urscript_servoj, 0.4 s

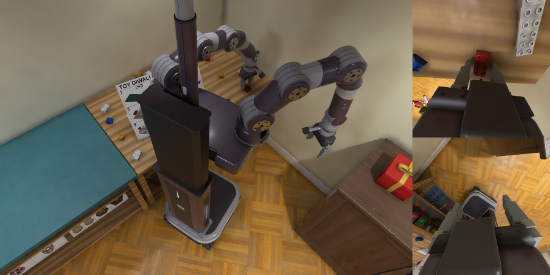R joints 47 34 30 106 1 11 -6, 286 -431 134, 0 0 -100, -67 -74 0, 94. L joints -16 76 17 47 0 40 82, 555 49 34, 0 0 -100, 92 -40 0, 45. Torso joints 782. Base. Camera -508 -346 1148, 47 29 -83, 54 -84 0
servoj([0.8218, 0.5861, 0.5171, 1.8531, 0.0151, 0.1844, -0.0965]) # right
rq_move(0) # right
servoj([-0.2731, 1.3207, 0.2920, 0.8254, 0.0069, 0.7025, 1.4287]) # left
rq_move(132) # left
set_torso([0.782])
set_base([0.000, 0.000, 0.0000])

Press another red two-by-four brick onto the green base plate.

servoj([-0.2747, 1.3736, 0.2804, 0.7881, 0.0070, 0.6968, 1.4302]) # left
